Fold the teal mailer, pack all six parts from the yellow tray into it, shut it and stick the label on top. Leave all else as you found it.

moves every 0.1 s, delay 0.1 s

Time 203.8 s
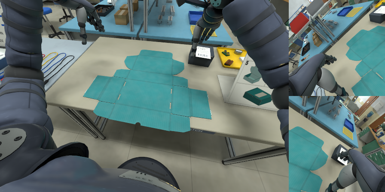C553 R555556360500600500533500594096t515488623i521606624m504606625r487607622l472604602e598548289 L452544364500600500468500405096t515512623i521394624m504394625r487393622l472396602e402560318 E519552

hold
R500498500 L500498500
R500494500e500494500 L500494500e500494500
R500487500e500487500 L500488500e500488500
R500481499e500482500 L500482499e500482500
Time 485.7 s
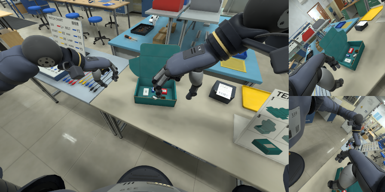C551 R524554299501600500402501518066t515506625i523587625m507587625r490540566l479539559e617546291 L466575334510599511433515427032t515477624i524430625m506430625r490460566l478461560e376554279 E502550

R499499499 B504501477
B503501485
L498500500
R499500500
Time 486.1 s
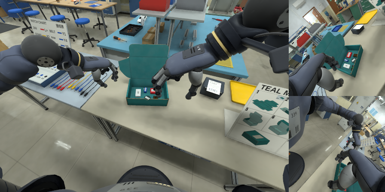C551 R524554299501600500402501518066t515506625i523587625m507587625r490540566l479539559e615546293 L466575334510599511433515427032t515477624i524430625m506430625r490460566l478461560e375554277 E502550

L499500499
hold
hold
hold
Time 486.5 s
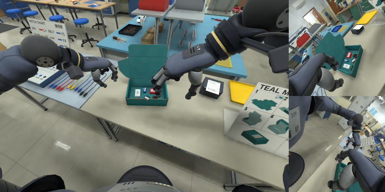C551 R524554299501600500402501518066t515506625i523587625m507587625r490540566l479539559e615546293 L466575334510599511433515427032t515477624i524430625m506430625r490460566l478461560e375554277 E502550

hold
hold
Lt503498500i500496500 B500500500
Lt526486498i501481500m501489503r500499503
Lt547466487i502458494m500467504r499494530l500501511
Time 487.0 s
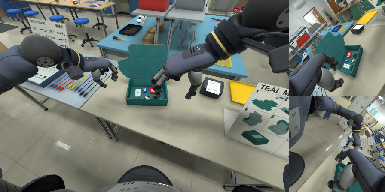C551 R524554299501600500402501518066t515506625i523587625m507587625r490540566l479539559e615546293 L466575334510599511433515427032t518476625i524427626m506429625r490460566l478461560e375554277 E502550

Lt547449470i503441479m499436490r494456554l493481539
Lt521441458i501453477m498439481r490407533l484438539
Lt495452462m498461480r491409502l479421512
Lt486471478i500491492r499447481l488439486
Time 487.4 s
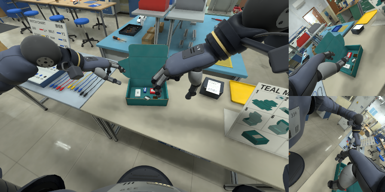C551 R524554299501600500402501518066t515506625i523587625m507587625r490540566l479539559e615546293 L466575334510599511433515427033t568408583i526363604m505357612r480376614l463405604e375554277 E502550

Lt490488490i501494493m500490491r503485489l497474483
Lt494496499m500493493r503492492l501492492
Rt503502500i500503500 Lm500495495r502495495
Rt528517500i501512499m500509501r500500502l500500501 Lt499500501r500496496
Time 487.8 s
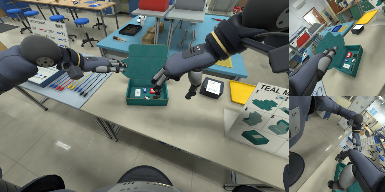C551 R524554299501600500402501518066t515506625i523587625m507587625r490540566l479539559e615546293 L466575334510599511433515427029t557397574i527357597m504348603r482359600l460378586e375554277 E502550

Rt551542488i502535489m499525500r498507531l500499513 Lr500498498
Rt550564470i502542481m498548490r494546554l493517538 Lr500498499
Rt520572456i502538476m498552478r490591535l483559539 Lt499499500
Rt491557461i501520484m498536478r493593498l478579511
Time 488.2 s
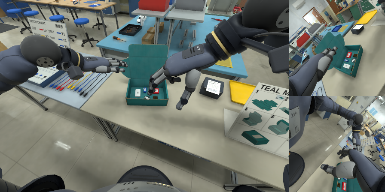C551 R524554299501600500402501518049t575570597i526632607m505636616r483586621l472559600e615546293 L466575334510599511433515427030t557397575i527357597m504347602r482355597l460378585e375554277 E502550

Rt484532478i501511490m499515488r500553482l487558490 Lt500500499
Rt487514491i500505495m500506495r502516488l496527483 Lt499500500
Rr501507493l501509491 Lt499500500
R500501508500505501500t496502500l501505495 L504510504501500498500t494497500
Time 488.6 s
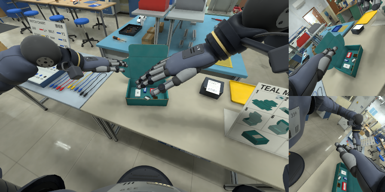C551 R524554299501600500402501518031t558603575i527643597m504653603r483640603l459619589e615546293 L466575334510599511433515427030t557397574i527357597m504347602r482355598l460378585e375554277 E502550

R498504524500516502500t498501500r500504496 L511530514502500493500t498499500
R497507537499524503500m500501499 L518547522503500489500t498499500
R496508542499527503500t501500500m500500499 L521554525504500488500
R496508542500528503500m500499500 L523550526504500488500
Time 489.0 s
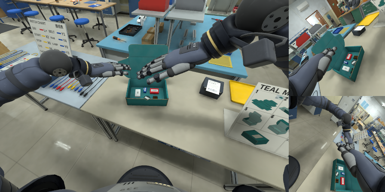C551 R522557312497600499411498546030t556604574i526644597m505654602r483645598l460623585e615547293 L473592342523596514436526428028t554395574i527357597m504347602r482355598l460378585e377564278 E502550

R496507541500528503500 L525540528504500491500t502501500
R496506541500528503500 L528527530503500494500t502501500
R497506542500528503500t499501500 L532514532
R496506542500527503500 L533505533e532511532
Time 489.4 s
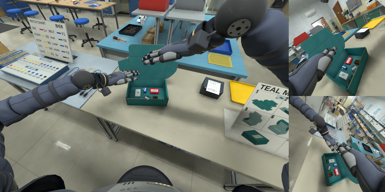C551 R520559328493600499434496575030t557603574i526644597m505653602r483645598l460623585e612546296 L483604353532593517439534429029t556396574i527357597m504347602r482355598l460378585e387575286 E502550

R496506542500527503500t499500500 L533501533e533506531
R495506543501526503500t498501500 L527500531e529503526
R493506546500523502500t499501500 L514499525
R491504547499517501500 L504499517
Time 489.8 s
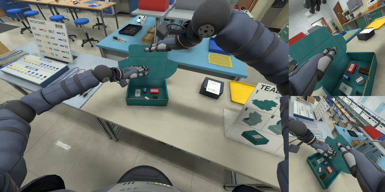C551 R518562346489599502467494594030t556604574i526644597m505653602r483645598l460623585e603545302 L495605366532593517439534429029t556396574i527357597m504347602r482355598l460378585e398576297 E502550

R488501545499510501500e475494514 L500499509
R487499543499505501500
R488498541498502500500
R491503534497500500500 Lr500500499
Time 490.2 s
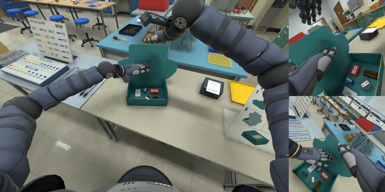C551 R514563365488599500480497598030t556604574i526644597m505653602r483645598l460623585e591544308 L496605369532593518439535429029t556396574i527357597m504347602r483355598l460378585e400576298 E502550

R495513522494500500500
R498518507493500500500
R499512491494500501500
R499505481496500501500
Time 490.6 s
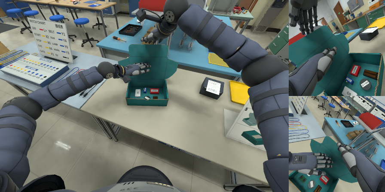C551 R511568371487599490480507598030t556604574i527645595m505653602r482645597l460623585e587545310 L496605369532593518439535429029t556396574i527357597m504347602r483355597l460378585e400576298 E502550

R500506477496500500500 Lr499501501
R500509478496500500500i500498502m500499502 Lr499500500
R501512479496500500500m500499502r500498503 Lr498499499
R502515480i500496504
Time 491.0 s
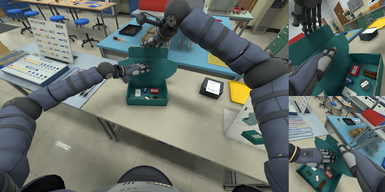C551 R511569364487598489481508598032t556604574i527646594m505656599r483648594l460623585e591547309 L496604369532593519439536429029t556396574i527357597m504347602r485357599l460378585e399576298 E502550

R503519482497500499500m499496504r499496505e510505496 L500502503r496498498
R503523485499500499500i499497504 L500503503
R502525489503500499500i498497504m499497504r499496504 L500503502
R502526492505500499500m499497504r499496505 L500504501r496499499
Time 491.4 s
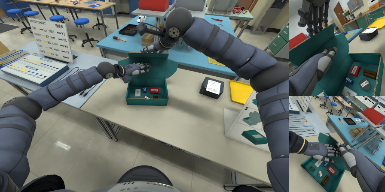C551 R512574356487599492480505598030t556604574i529644595m505654600r483646596l460623585e596550307 L496604370532593518439535429029t556396574i527357597m504347602r484355597l460378585e400576299 E502550

R501526494507501499500i497497504 L500507500
R501526496507501499500 L500509500
R500525497507501499500r499496503 L500509501
R500525498507501500500i499499501r499496504 L500509501r498501501
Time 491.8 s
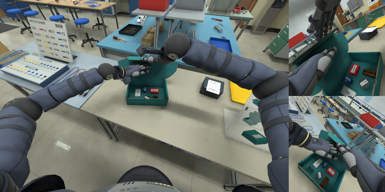C551 R512584354488599505480492598029t556604574i526642599m505654602r483644598l460623585e599556305 L496607369532593519439535429029t556396574i527357597m504347602r482354596l460378585e400577298 E502550

R500526501507500500500i500501498m498497503r499498502 L500510501
R501526504506500500500i501502497 L500511501
R502525506504500500500 L501510501r498501502
R502524509502501500500r500499501 L501509501
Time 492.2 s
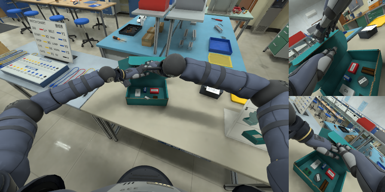C551 R512593355488598517480480596029t556604574i526642597m504654602r482644599l460623585e601563302 L496611369532593519439535429029t556396574i527357597m504347602r482354596l460378585e400579297 E502550

R502523511501501499500e498508499 L500507501
R501519510 L500505500r499502502
R501511506499500500500 L501502500r500503503
Rm498496505r500501499 Lr501500500
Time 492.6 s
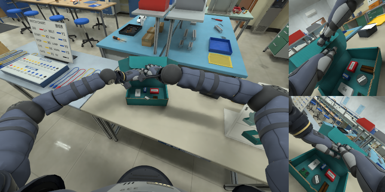C551 R512601359489597521480477595030t556604574i527643597m504655600r482643599l460623585e600566302 L496614369532593518439535429029t556396574i527357597m504347602r480356599l460378585e400580297 E502550

Lr502498498
R500496497m499495506r500501498 L495499493
R500485490r500501499 L485499479
R504475484499501500500 L476499467
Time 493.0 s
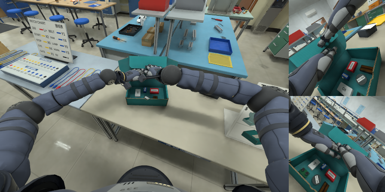C551 R512599358488597520480477595029t556604574i527643597m504653602r482644598l460623585e600565302 L494614367532593518439535429029t556396574i527357597m504347602r482355598l460378585e396580293 E502550

R513472479 L474498463
R524474478498502503500 L474496464498498498500
R533477481495506510500m499498502e534489477 L474493467494493495500
R534483487492511517500 L477489475488488491500
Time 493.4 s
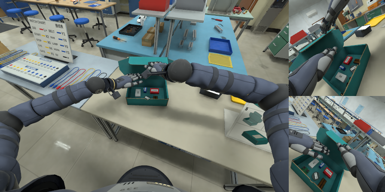C551 R521587349483597518485479597028t556604574i527643597m504650606r482645598l460623585e611560296 L482612350535592517444535425029t556396574i527357597m504347602r482355597l460378585e384578280 E502550

R530489496491514522500m500501498 L484485487484484488500
R526495503490515525500m501503496 L489484496482481486500
R525497506489516527500m501504496 L490484500481480485500e495495494
R525497505489517527500 L491484500481480485500e495494495
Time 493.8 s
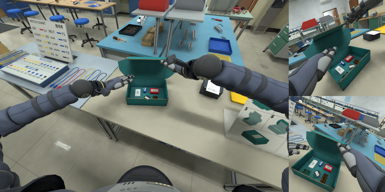C551 R530584348457589512509491599029t556604574i527643597m504652604r482645598l460623585e623563283 L477606346548588507468524408029t556396574i527357597m504347602r482355597l460378585e379576274 E502550

R525496505489517526500 L491483499481480485500
R523497511489516525500 L491484497481480485500
R520499522488516525500 L491484498481480485500
R517503536487516524500 L490486503481480485500
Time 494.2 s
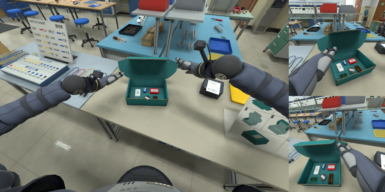C551 R539582352429569513532515593030t556604574i527643597m504654602r482645598l460623585e628566275 L473598345566575501501500400029t556396574i527357597m504347602r482355597l460378585e377574272 E502550

R514508550486515521500e488508515 L491487512482480484500
R511510559485514520500e479509526 L493488525483481484500
R509509563485514519500e473508532 L496490543484483485500
R508508563485514519500 L497493555485485486500
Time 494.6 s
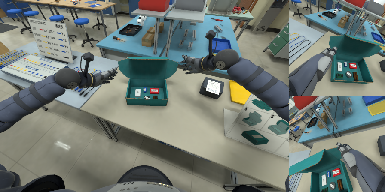C551 R544584374413546518541547578030t556604574i527643597m504654602r482645598l460623585e620570284 L470592353581559504526471408029t556396574i527357597m504347602r482355597l460378585e380576277 E502550

R507507563485514519500 L498494560487487486500
R505506550488512515500 L497493560488487486500
R502503525494506507500 L497493558488486487500e530500533
L497493557488486487500e532496533
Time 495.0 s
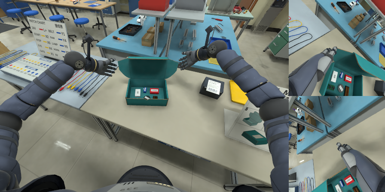C551 R547586397408528526539571559030t556604574i527643597m504654602r482645598l460623585e608571295 L469589378590541511534447423029t556396574i527357597m504347602r482355597l460378585e392578290 E502550

L499493558488486487500e536494534
L501495547490489490500
L501498525495494495500
L499500507
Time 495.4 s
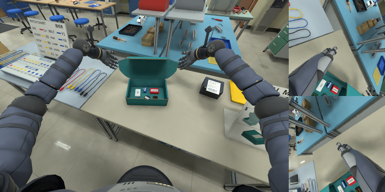C551 R547586398408528527539571559030t556604574i527643597m504654602r482645598l460623585e607571295 L469586400594529520535429439029t556396574i527357597m504347602r482355597l460378585e404576302 E502550

hold
hold
hold
hold
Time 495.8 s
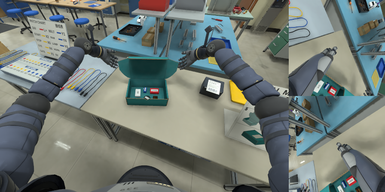C551 R547585398408529527539571559030t556604574i527643597m504654602r482645598l460623585e608571295 L469586401593528522535429439029t556396574i527357597m504347602r482355597l460378585e405576302 E502550

R501500501 L500501501
hold
L500500500
hold
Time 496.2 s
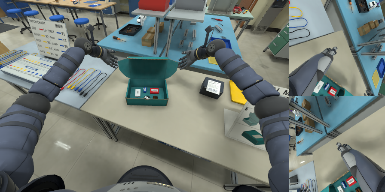C551 R547585398408529527539571559030t556604574i527643597m504654602r482645598l460623585e608571295 L469586401593528522536429439029t556396574i527357597m504347602r482355597l460378585e405576302 E502550

hold
R486501501 L512499501
R473501502500501500500 L523499501500500501500
R474501500 L522499500
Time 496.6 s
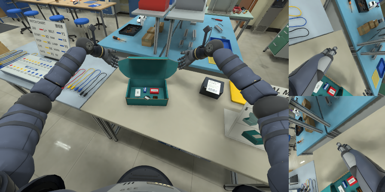C551 R541586399408528527539571559030t556604574i527643597m504654602r482645598l460623585e605571297 L474586401593529522536429439029t556396574i527357597m504347602r482355597l460378585e407576304 E502550

R485500497 L513500497
R492500493 L508499493
R495499490 L505499489
R496499488 L503499487
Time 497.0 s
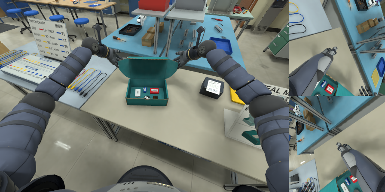C551 R537586396408529528540571559030t556604574i527643597m504654602r482645598l460623585e605572297 L478586398593529522536430439029t556396574i527357597m504347602r482355597l460377585e407577303 E502550

R495498486e509498494 L504500486
R492499483 L506500484
R490499482500501499500 L509499483500499500500
R486499483 L513499482501498501500
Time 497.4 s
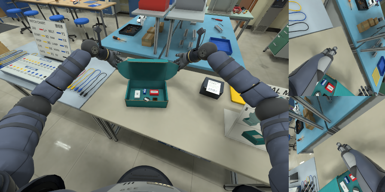C551 R535586390409530528542570558030t556604574i527643597m504654602r482645598l460625583e609572293 L479586392592531523538430439029t556396574i527357597m504347602r482355597l460375583e404578300 E502550

R482499484501501499500 L517500483502498501500l499501502
R479500486502502499500 L520501485502499500500
R480502490502503499500 L520503487501498500500l499503504
R480503493502503500500l501498503 L521503490502497500500
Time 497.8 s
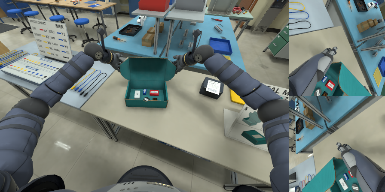C551 R528586384411533532546567559030t556604574i527643597m504654602r482645598l460623584e609573293 L486586386590533527543433439029t556396574i527357597m504347602r482355597l459376584e404579300 E502550

R480503495503504500500l501498503 L521502492503496500500e505504501
R479503495504506500500 L521502493504495499500l501502502
R480503494505506501500l500499501 L519502492505494498500
R486506488510504501500l500498502 L512506487510496498500
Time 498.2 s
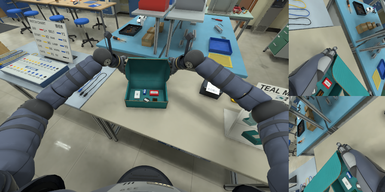C551 R521587382414532540550563559030t556604574i527643597m504654602r482645598l461624584e606576294 L493587383588532535547437438029t556396574i527357597m504347602r482355597l460376584e406582300 E502550

R493510481515502501500l499497503 L506508481515498498500r500501501l500503504
R496512477518500501500e512523478 L503511476518500498500t499499500r500501501
R496512478519499502500t498500501r500499500e509526476 L503513475518501498500r499501501l500503504
R496514480518499502500l498497503e503535472 L504515477518501497500l499502502
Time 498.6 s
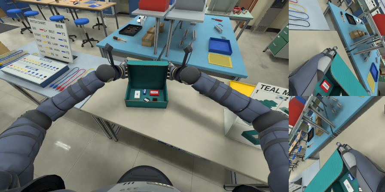C551 R520590373415520549552544573030t557604574i527643597m504654602r483645596l461623584e610584286 L493590374588520544548457424029t557396573i527357597m504347602r483354596l461377585e402591291 E502550

R496516480518499502500t497500501r500499501e496543467 L504516479518501497500r498501500l499502502
R496518480518499502500r499500501l498497503e491547463 L503518480518501497500t498500501
R496518481518499501500e486548460 L503518481518501497500t498500502r498502502l498503502e510540459
R496520482518499501500t500500501r499498502e479548456 L503519482518501497500t497500502e519545453
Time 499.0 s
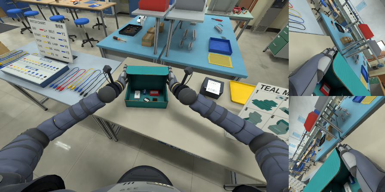C551 R520596365415507552552522583030t556604574i527643597m504654602r483646596l460623585e608602272 L493596366588506547547479414029t557396573i527357597m504347602r483354595l461377585e402605276 E502550

R497521483517498501500t497501502r499499502e476545453 L502520483517502498500l498503503e523541452
R500521484513495497500t498500502r499498502e486528462 L501521485513505503500t497500503e510522466
R502520486509492492500t496501502r499497503e502508477 L499520487508509508500r499503503e492501484
R503516489505489487500t498500501r499498502e520487495 L497517490505512512500t498501503r499503504e475483501
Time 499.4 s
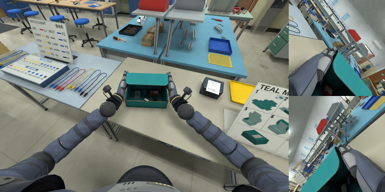C551 R521604358411506546546501589030t557604574i527643597m504654602r483645597l459621587e604613257 L492603359591506541541498409029t557396573i527357597m504347602r482355597l459379587e404614262 E502550

R504515491502487485500t499500501r499497503e531472508 L496516492503513515500r500503503e467470513
R505514492501486483500t497500502l500501499 L496515492502514517500t497501504r500502503
R505514492501486482500t496500503l501502498 L496515492502515518500t496501504r500501501l501498498
R506512492500486482500t498499504 L496513493501515519500r500499499
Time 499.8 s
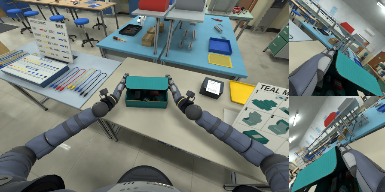C551 R524609354409525532531491595028t555605572i527643597m504654602r482643599l459622586e618599261 L489608356593523527525509404028t557395572i527357597m504347602r482357600l459379587e391600267 E502550

R506511493499486481500t498498504r500501499 L495512494501514520500r501498498l501498498
R506510495499487480500t499498504 L494511496500513520500
R506509496499487480500 L494510497500513521500
R506507497499487479500t502497505r501501499 L494508498500513521500t500504506
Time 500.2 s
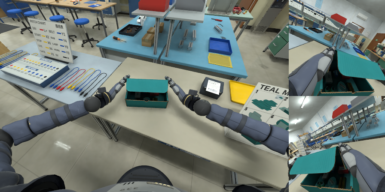C551 R528613351414548517512485598027t551607572i527643597m504653602r482644598l460622586e627580269 L484612354587547513506515401026t552393572i527357597m504347602r483355598l460377585e382580276 E502550

R506506499499487479500t503496505 L493506498500514521500t501504507
R506505499499487479500 L493505498500514522500t504505507
R505504499499487479500t503496505 L494505499500513521500t506506506
R502503500499491485500t506495504 L498505499500509515500t504505505
